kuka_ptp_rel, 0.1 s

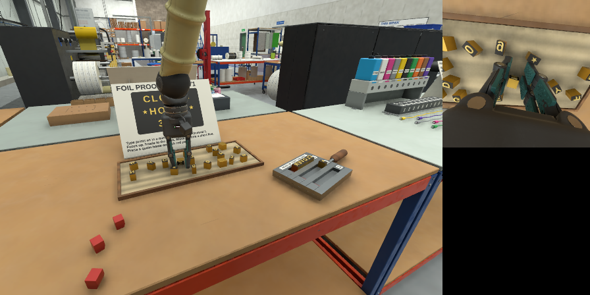R joints 127 -6 3 99 4 -28 29, 752 -140 894, -2 1 -100, 42 91 0, 27. Torso joints 706. Base. Camera 225 105 1210, 72 -55 -43, -61 -80 0

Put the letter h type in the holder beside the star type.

PTP_REL {A1 0.01, A2 0.02, A3 -0.01, A4 0.09, A5 -0.01, A6 0.09, A7 -0.02}
